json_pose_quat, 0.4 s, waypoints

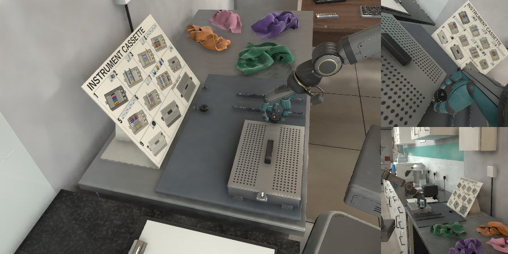R 411 136 61, 0 0 -100, 96 29 0, 19, tips 8 17 105, 17 59 106, 6 38 59. Base. Camera 189 779 642, 47 -57 -67, -82 -56 -11
{"arm": {"position": [0.411, 0.136, 0.061], "rotation": [0.001, -0.596, -0.803, -0.002], "gripper": 0.019, "thumb": [0.008, 0.017, 0.105], "index": [0.017, 0.059, 0.106], "middle": [0.006, 0.038, 0.059]}, "base": [0.000, 0.000, 0.000]}

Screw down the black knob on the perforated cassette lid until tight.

{"arm": {"position": [0.411, 0.135, 0.061], "gripper": 0.001, "thumb": [0.002, 0.031, 0.104], "index": [0.024, 0.046, 0.104]}}
